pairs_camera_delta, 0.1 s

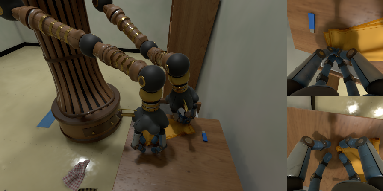R 20 194 579, -2 87 49, 73 -33 60, 40, tips 0 -30 177, 30 0 176, 0 30 176, -27 0 176. L 188 108 681, 25 76 60, -67 58 -46, 2, tips 0 11 180, 13 3 182, -1 -11 182, -14 -3 180. Camera 817, 1 -79 -62

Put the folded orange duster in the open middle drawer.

R: position x=+4 y=+1 z=-1 rotation rx=+0.1 ry=-5.2 rz=-4.0 grip=+6 thumb thumb_x=+0 thumb_y=-5 thumb_z=+2 index index_x=+4 index_y=+0 index_z=+3 middle middle_x=+0 middle_y=+5 middle_z=+3 ring ring_x=-7 ring_y=+0 ring_z=+3 | L: position x=+0 y=+0 z=+0 grip=-2 thumb thumb_x=+0 thumb_y=-8 thumb_z=-4 index index_x=-16 index_y=-3 index_z=-8 middle middle_x=+1 middle_y=+15 middle_z=-8 ring ring_x=+13 ring_y=+3 ring_z=-7
